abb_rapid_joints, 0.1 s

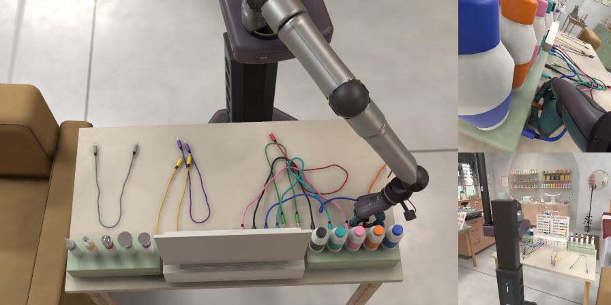R joints -21 99 28 46 106 -75 -4, 590 186 830, 31 -6 -95, -20 -98 0, 1, tips 16 35 105, 18 57 108, 6 45 63, -10 44 56, -22 42 51. Torso joints 914. Base. Camera 1097 -319 2581, -44 8 -90, 22 98 -1
MoveAbsJ [-21.2,98.6,28.3,45.6,105.6,-74.5,-4.5], vmax, fine, tool0;
g_MoveTo 1.3;
Set_thumb [16.3,35.1,105.3];
Set_index [18.4,57.4,107.8];
Set_middle [6.4,45.4,62.7];
Set_ring [-10.3,43.7,55.8];
Set_little [-22.1,41.8,51.0];
Set_torso [913.9];
Set_base [0.0,0.0,0.0];

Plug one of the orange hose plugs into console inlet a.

MoveAbsJ [-21.3,98.8,28.4,44.5,105.4,-74.5,-5.0], vmax, fine, tool0;
g_MoveTo 0.5;
Set_thumb [21.1,53.7,94.6];
Set_index [23.5,38.2,93.9];
Set_middle [6.4,45.3,62.8];
Set_ring [-10.7,43.2,55.1];
Set_little [-22.3,41.6,51.0];
Set_base [0.2,0.0,0.0];
